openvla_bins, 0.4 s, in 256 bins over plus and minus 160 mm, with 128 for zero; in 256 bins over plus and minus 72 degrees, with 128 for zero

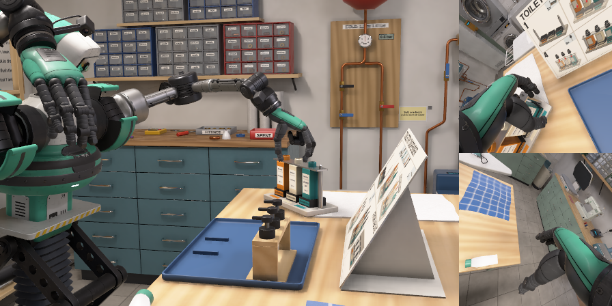R -243 -28 829, 3 99 16, 68 10 -73, 96, tips 15 -12 123, 21 106 124, 4 106 125, -13 107 122, -28 104 102. L 174 10 1490, 2 98 17, -99 1 10, 50, tips 15 -14 124, 24 -79 125, 6 -80 125, -10 -40 66, -22 -40 59. Camera 435, -2 -99 -16

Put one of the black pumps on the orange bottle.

128 128 128 128 128 128 255 128 128 128 128 128 128 128 128 128 128 128 128 128 128 128 109 144 58 128 153 132 129 128 128 128 128 128 128 128 128 128 128 128 128 128 128 128
